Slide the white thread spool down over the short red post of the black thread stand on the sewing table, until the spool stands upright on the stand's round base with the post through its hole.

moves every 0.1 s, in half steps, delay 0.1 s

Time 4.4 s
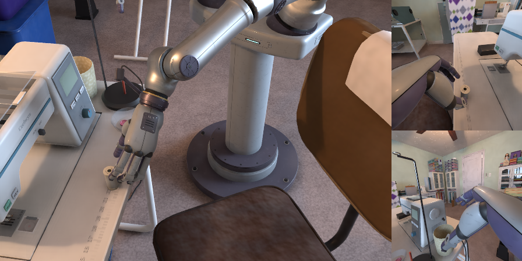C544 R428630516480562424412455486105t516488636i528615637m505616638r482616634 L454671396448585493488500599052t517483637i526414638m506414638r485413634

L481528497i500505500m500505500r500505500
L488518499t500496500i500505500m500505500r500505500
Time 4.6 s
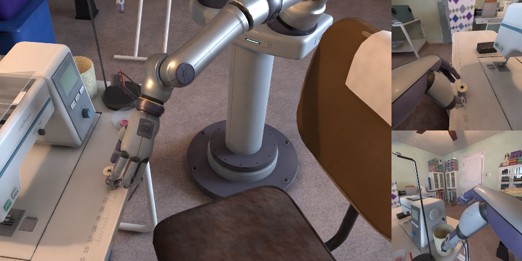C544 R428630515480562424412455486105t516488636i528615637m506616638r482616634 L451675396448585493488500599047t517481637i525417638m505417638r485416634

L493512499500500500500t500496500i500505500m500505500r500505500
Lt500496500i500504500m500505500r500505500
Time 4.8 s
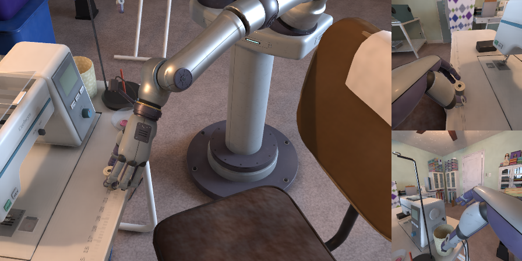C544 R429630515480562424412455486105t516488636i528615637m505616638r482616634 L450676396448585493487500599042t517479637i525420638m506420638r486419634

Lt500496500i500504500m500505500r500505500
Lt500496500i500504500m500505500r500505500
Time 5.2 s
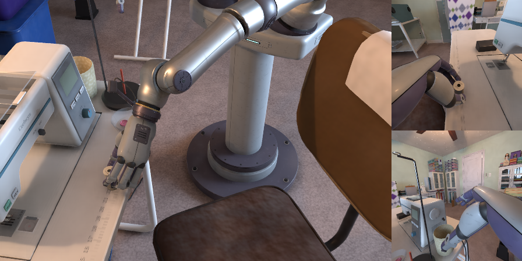C544 R428630515480562424412455486105t516488636i528615637m505616638r482616634 L450677395448585493488500599032t517474637i525425638m506427638r486425634

Lt500495500i500504500m500505500r500505500
Lt499495500i500504500m500505500r500505500
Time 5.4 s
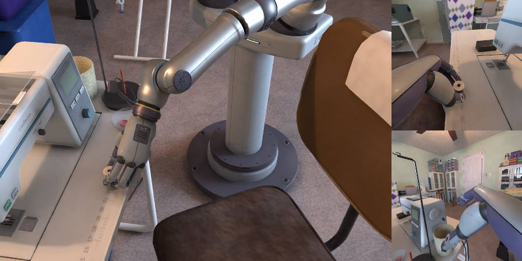C544 R428630516480562424412455486105t516488636i528615637m506616638r482616634 L450677395448585493488500599027t517472637i524428638m506430638r486429634

Lt499500500i500504500m500499500r500505500
Lt500498500i500501500m500501500r500505500
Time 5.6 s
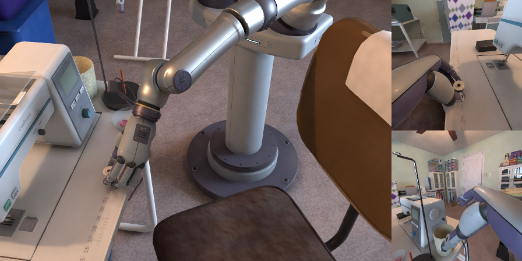C544 R428630516480562424412455486105t516488636i528615637m505616638r482616634 L450677395448585493488500599025t517471637i524430638m506431638r487432634

Lt500492498i500502499m500502499
L500498500t501487497i500504499m500504499
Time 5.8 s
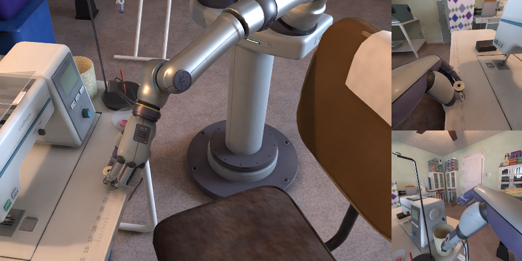C544 R428630516480562424412455486105t516488636i528615637m505616638r482616634 L450677395448585493488500599025t517472637i524430638m506431638r487435634

L501484502t501489497
L500464504i500506498m500505498
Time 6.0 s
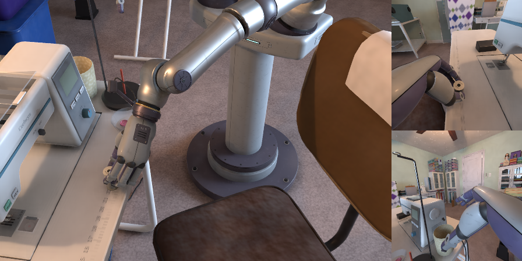C544 R428630515480562424412455486105t516488636i528615637m505616638r482616634 L450676395448585494488500599023t517469637i524429638m505431638r487436634

L498444516
L498434529500502500500i499507498
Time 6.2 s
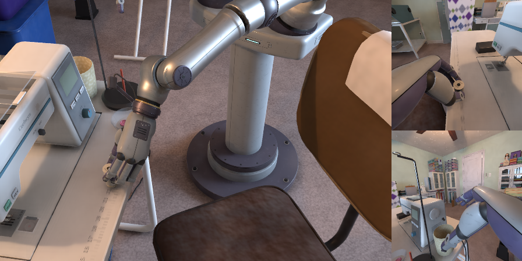C544 R428630515480562424412455486105t516488636i528615637m506616638r482616634 L450672396448585493487500599023t517469637i524430638m505431638r487436634

L497424552500504500500t500489497
L497428567502506499500t501488497i499507498m500505498
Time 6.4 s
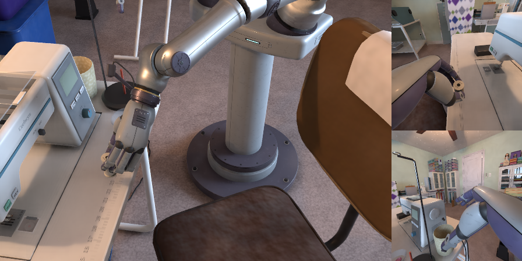C544 R428630515480562424412455486105t516488636i528615637m505616638r482616634 L450664400447585493488500599023t517469637i524430638m506431638r487436634

L496434583500508500500t501487497
L496448589500510500500i499508498m500506498
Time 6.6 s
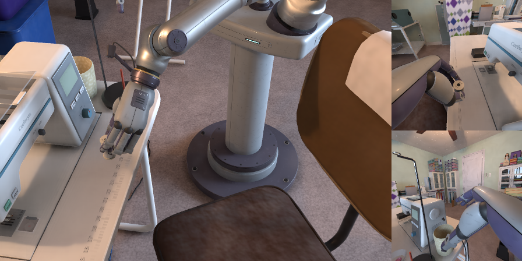C544 R428630516480562424412455486105t516488636i528615637m505616638r482616634 L449656408447585495491500600022t517469637i524430638m506431638r487436634

L496454598502510499500
L496464598501510497500t501487497
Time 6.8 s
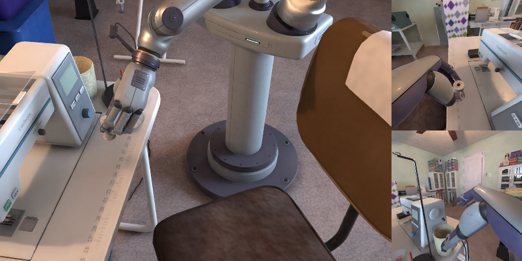C544 R428630515481562424412455486105t516488636i528615637m506616638r482616634 L449651419447584496494501600022t517469637i524430638m506431638r487436634

L495472601501510497500
L496480603502510499500
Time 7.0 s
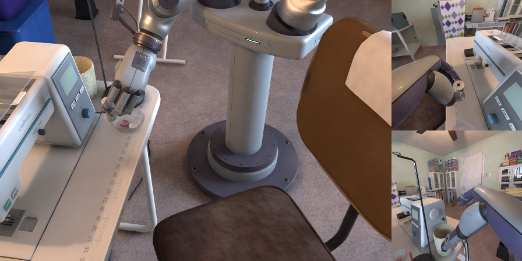C544 R428630515481562424412455486105t516488636i528615637m505616638r482616634 L448647429447585498498501600022t517469637i524430638m505431638r487436634

L496486607502510499500
L495490605502510499500
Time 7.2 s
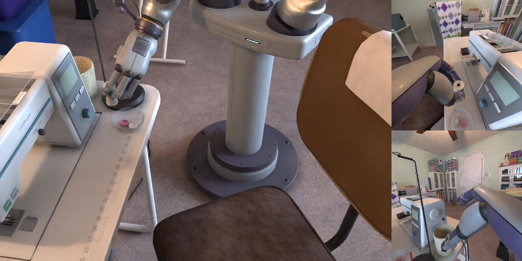C544 R428630515481562424412455486105t516488636i528615637m506616638r482616634 L448645441447585500501500600022t517469637i524430638m506431638r487436634

L495496605500508500500
L496502603500506500500
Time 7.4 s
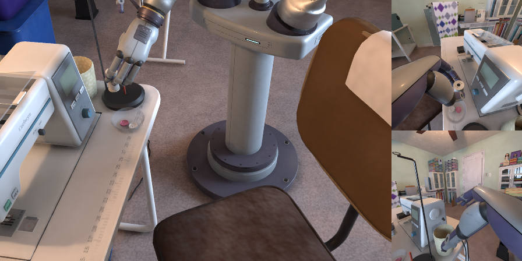C544 R428630515480562424412455486105t516488636i528615637m505616638r482616634 L448644453447585502505500600022t517469637i524430638m505431638r487436634

L496506594502506499500
L496508583
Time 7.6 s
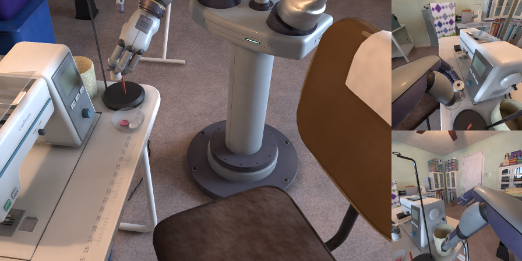C544 R428630515480562424412455486105t516488636i528615637m506616638r482616634 L447644464447585503507501600022t517469637i524430638m506431638r487436634

L497510565
L498510545
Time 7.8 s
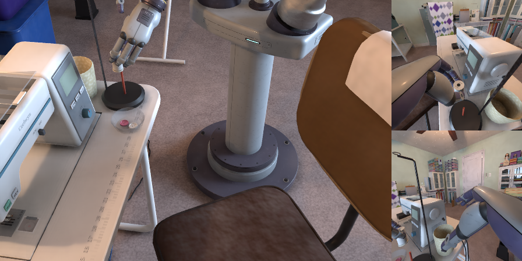C544 R428630516480562424412455486105t516488636i528615637m506616638r482616634 L446645472447585504508500600022t517469637i524430638m505431638r487436634

L499506522
hold
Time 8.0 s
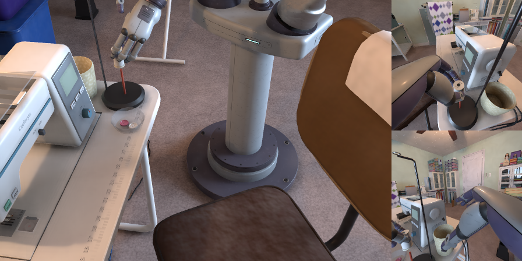C544 R428630516480562424412455486105t516488636i528615637m505616638r482616634 L446646476447585504508500600022t517469637i524430638m505431638r487436634

L500500500
hold
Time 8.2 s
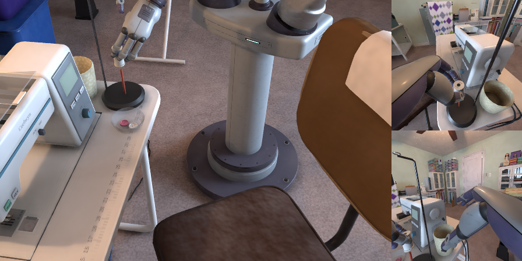C544 R428630516480562424412455486105t516488636i528615637m506616638r482616634 L446646477447585504508500600022t517469637i524430638m506431638r487436634

L500500500
L500510500497500497500
L499518503494500496500
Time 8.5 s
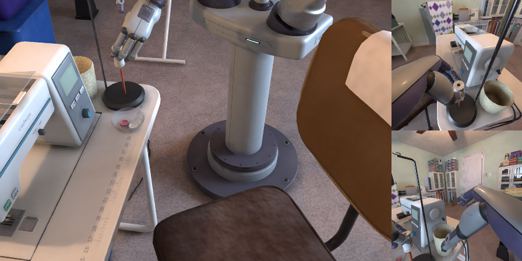C544 R428630516480562424412455486105t516488636i528615637m505616638r482616634 L446646476447585504508500600022t517469637i524430638m506431638r487436634

L499518503
L501514502499500498500
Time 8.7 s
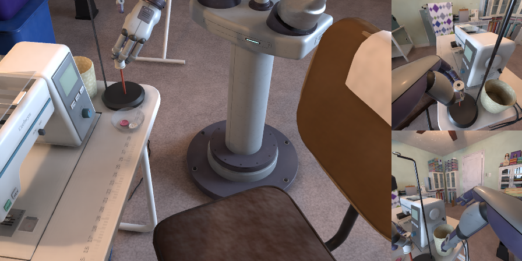C544 R428630516480562424412455486105t516488636i528615637m505616638r482616634 L446649477449586502508502600022t517469637i524430638m505431638r487436634

L500512500499500498500
L500510500
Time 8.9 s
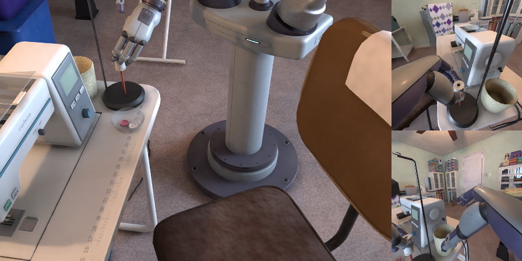C544 R428630515480562424412455486105t516488636i528615637m506616638r482616634 L446650477449586502508502600022t517469637i524430638m505431638r487436634

L500512500
L501514502
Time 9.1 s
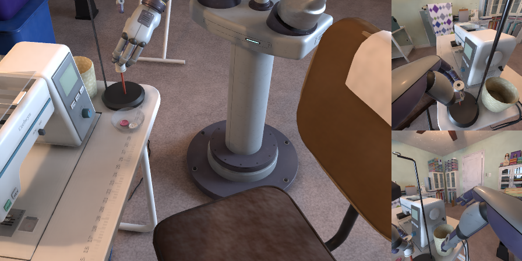C544 R428630516480562424412455486105t516488636i528615637m506616638r482616634 L446651477449586502508503600022t517469637i524430638m505431638r487436634

L500510500
L500502500
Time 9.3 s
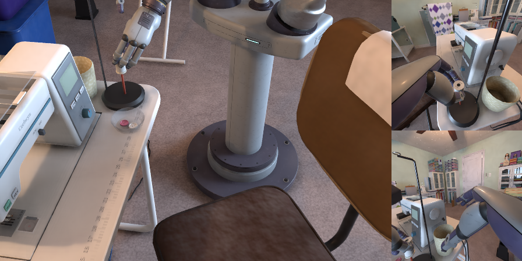C544 R428630516480562424412455486105t516488636i528615637m505616638r482616634 L446653477449586502508503600022t517469637i524430638m505431638r487436634

hold
hold
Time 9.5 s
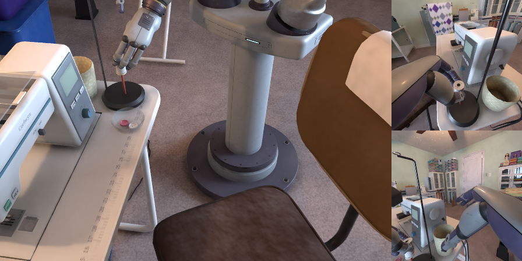C544 R428630516480562424412455486105t516488636i528615637m505616638r482616634 L446653477449586502508503600022t517469637i524430638m505431638r487436634

L500510500
L500522500
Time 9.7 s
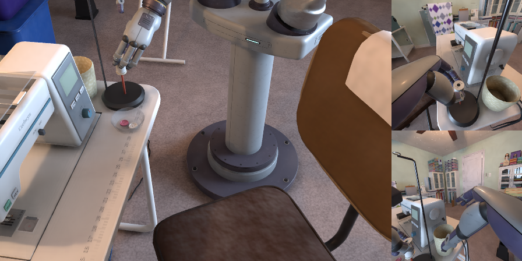C544 R429630516480562424412455486105t516488636i528615637m505616638r482616634 L446654477449586502508503600022t517469637i524430638m506431638r487436634

L500534500
L500540500
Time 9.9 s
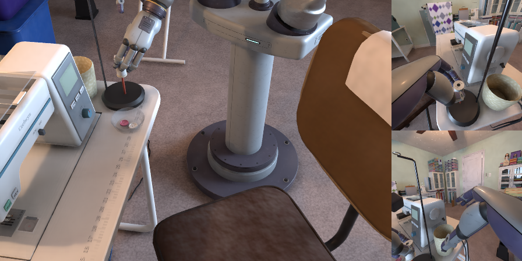C544 R428630516480562424412455486105t516488636i528615637m505616638r482616634 L446657477449586502508503600022t517469637i524430638m505431638r487436634

L500544500
L500542500
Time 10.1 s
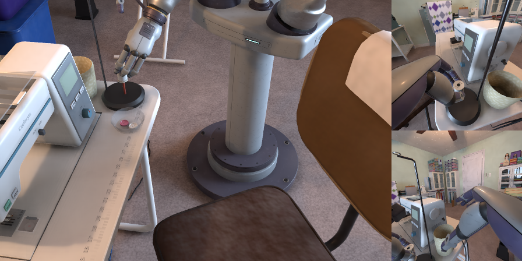C544 R428630516480562424412455486105t516488636i528615637m506616638r482616634 L446662477449586502508503600022t517469637i524430638m505431638r487436634

L500542500
L500538500
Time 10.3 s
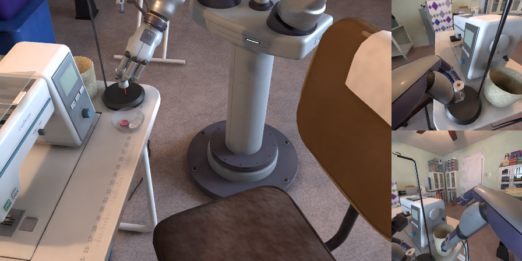C544 R428630516480562424412455486105t516488636i528615637m506616638r482616634 L446666477449586502508503600022t517469637i524430638m506431638r487436634

L500530500
L501522502
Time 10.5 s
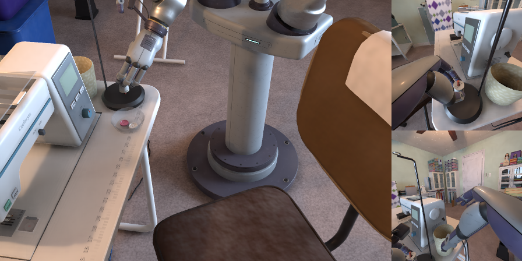C544 R428630515480562424412455486105t516488636i528615637m506616638r482616634 L446670477449586502508502600022t517469637i524430638m506431638r487436634

L500512500
L500508500
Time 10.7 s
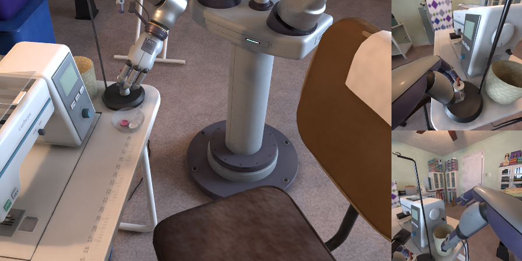C544 R428630515480562424412455486105t516488636i528615637m505616638r482616634 L446671477449586502508503600022t517469637i524430638m505431638r487436634

hold
hold
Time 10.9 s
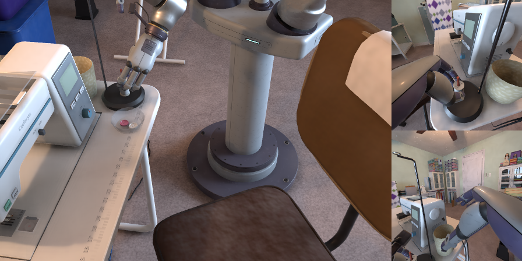C544 R428630516480562424412455486105t516488636i528615637m506616638r482616634 L446672477449586502508503600023t517470637i524430638m506431638r487436634

hold
L500502500t500493499i500504499m500503499
Lt500501500i500501500m500501500
Li500499500m500499500r500499500
Lt500501500i500498500m500498500r500498500
Lt500501500i500497500m500497500r500497500
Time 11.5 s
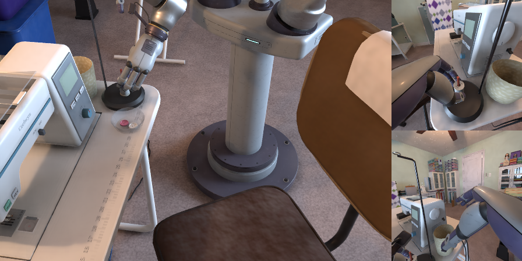C544 R428630516480562424412455486105t516488636i528615637m506616638r482616634 L446672477449586502508503600026t517471637i524429638m505430638r487435634

Lt500502500i500497500m500497500r500496500
L504494500t500508500i501492500m500490500r499488500
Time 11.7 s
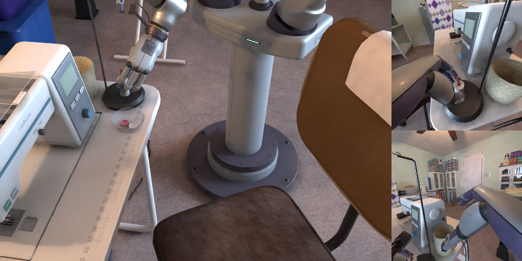C544 R428630516480562424412455486105t516488636i528615637m506616638r482616634 L446672477449586502508503600028t517472637i524427638m506428638r487433634

L511484500t500513500i501488500m500486500r498482500
L517472499t500516500i502484500m500485500r499484500
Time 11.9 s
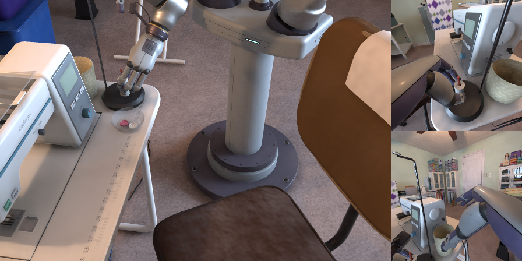C544 R428630515480562424412455486105t516488636i528615637m505616638r482616634 L448671477449586502508503600042t517478637i525420638m505420638r486423634

L526460499t500517500i502483500m500484500r499484500
L537450503t500514500i501485500m500485500r499485500
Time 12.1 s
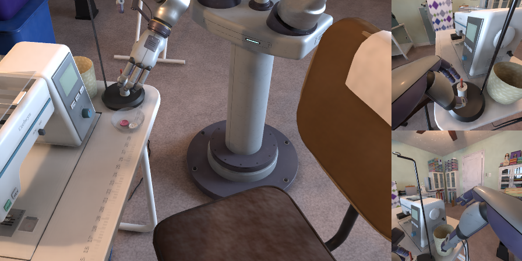C544 R428630515481562424412455486105t516488636i528615637m505616638r482616634 L450666477449586502508503600062t517489637i526410638m505411639r485413634

L546442505t500508500r499487500
L559438509
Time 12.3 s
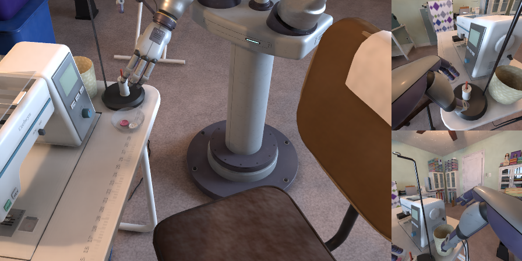C544 R428630515481562424412455486105t516488636i528615637m506616638r482616634 L455660477449586502508503600078t517496637i527402638m506402639r484404634

L565440512
L561450514
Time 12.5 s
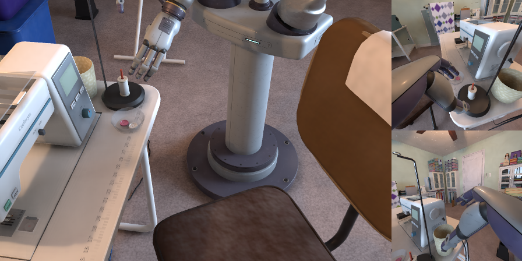C544 R428630515481562424412455486105t516488636i528615637m506616638r482616634 L462653479449586502508503600080t517497637i527400638m505400638r484401634

L557460514
L543472512
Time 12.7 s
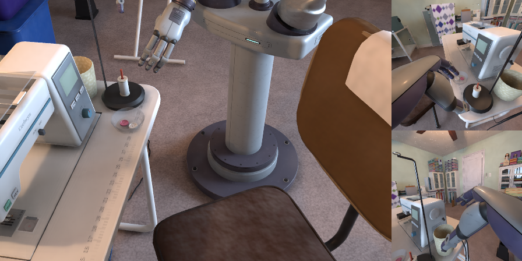C544 R428630515481562424412455486105t516488636i528615637m506616638r482616634 L469649480449586502508503600080t517497637i527400638m506400638r484401634

L533480509
L518490505
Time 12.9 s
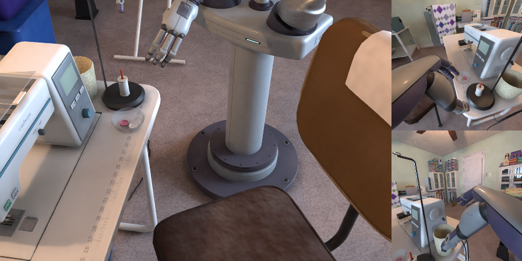C544 R428630516481562424412455486105t516488636i528615637m506616638r482616634 L472647481449586502508503600080t517497637i527400638m506400638r484401634

hold
hold
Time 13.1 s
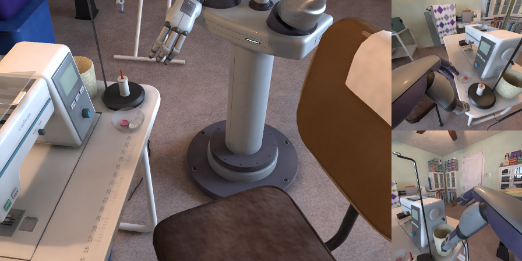C544 R428630516480562424412455486105t516488636i528615637m506616638r482616634 L473646482449586502508503600080t517497637i527400638m506400638r484401634

hold
hold
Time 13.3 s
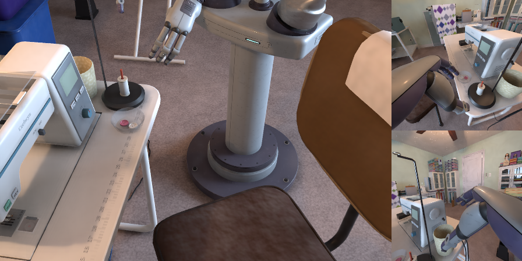C544 R428630516480562424412455486105t516488636i528615637m505616638r482616634 L473646482449586502508503600080t517497637i527400638m506400638r484401634

hold
hold
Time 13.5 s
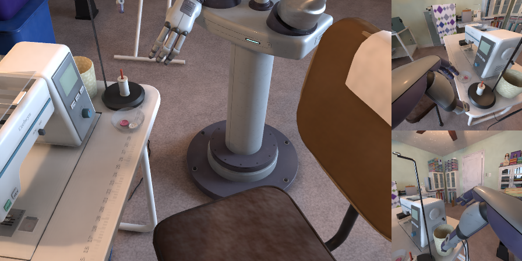C544 R428630515480562424412455486105t516488636i528615637m505616638r482616634 L473646482449586502508503600080t517497637i527400638m505400638r484401634

hold
hold
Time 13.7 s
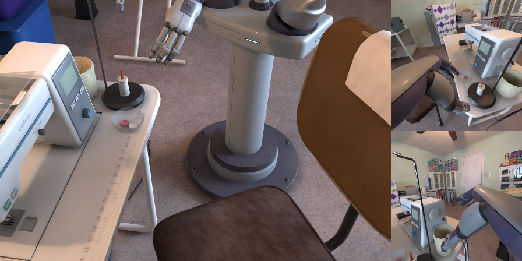C544 R428630515480562424412455486105t516488636i528615637m506616638r482616634 L473646482449586502508503600080t517497637i527400638m506400638r484401634

done
